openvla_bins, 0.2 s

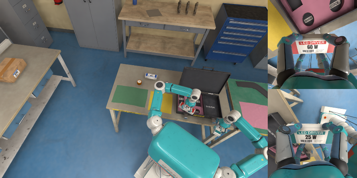R 714 319 1236, -1 59 81, -98 16 -13, 72, tips 0 -44 123, 42 0 123, 0 41 123, -41 0 123. L 487 166 1347, -1 58 82, 99 -11 9, 72, tips 0 45 123, 43 0 123, 0 -41 123, -40 0 123. Base. Camera 1360, 1 -58 -82

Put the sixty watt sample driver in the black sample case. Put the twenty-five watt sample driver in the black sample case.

128 128 128 128 128 128 115 128 128 128 128 128 128 128 128 128 128 128 128 128 128 128 128 128 128 116 128 128 128 128 127 129 128 128 128 128 128 128 171 125 150
